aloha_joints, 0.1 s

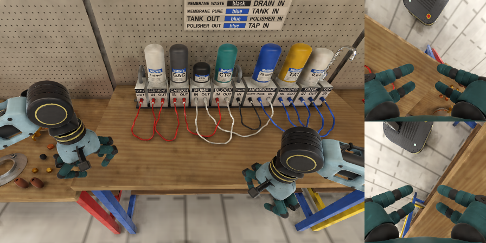R joints 58 72 -69 139 76 -90 35, 327 -226 77, 0 0 -100, 87 49 0, 39, tips 19 -28 112, 19 27 112, -19 28 112, -19 -28 112. L joints 69 68 -64 128 88 -100 2, 379 242 146, 0 0 -100, -56 83 0, 37, tips 19 27 111, 19 -26 110, -19 -26 110, -19 26 110. Torso joints 703. Base. Head 0 45. Camera 137 1 565, 70 0 -71, 0 -100 0
[1.210, 1.190, -1.122, 2.237, 1.536, -1.739, 0.042, 0.33, 0.019, 0.027, 0.111, 0.019, -0.026, 0.110, -0.019, -0.026, 0.110, -0.019, 0.026, 0.110, 1.016, 1.264, -1.211, 2.419, 1.335, -1.579, 0.610, 0.35, 0.019, -0.028, 0.112, 0.019, 0.027, 0.112, -0.019, 0.028, 0.112, -0.019, -0.028, 0.112, 0.703, 0.000, 0.000, 0.000, -0.001, 0.785]

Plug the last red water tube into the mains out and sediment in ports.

[1.210, 1.193, -1.120, 2.242, 1.538, -1.738, 0.044, 0.33, 0.019, 0.027, 0.111, 0.019, -0.026, 0.110, -0.019, -0.026, 0.110, -0.019, 0.026, 0.110, 1.016, 1.266, -1.210, 2.424, 1.335, -1.579, 0.613, 0.35, 0.019, -0.028, 0.111, 0.019, 0.027, 0.112, -0.019, 0.028, 0.111, -0.019, -0.027, 0.112, 0.703, 0.000, 0.000, 0.000, 0.000, 0.782]
